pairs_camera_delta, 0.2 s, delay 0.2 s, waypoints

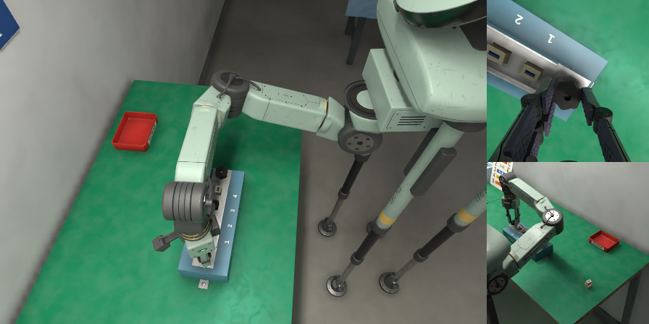R -94 210 780, 2 58 82, 37 75 -54, 33. Base. Camera 857, -2 -58 -81

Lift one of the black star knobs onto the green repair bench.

position x=+0 y=+0 z=-1 rotation rx=-0.9 ry=-32.6 rz=-45.5 grip=-33 | base forward=-1 left=+0 turn_left=+0.0
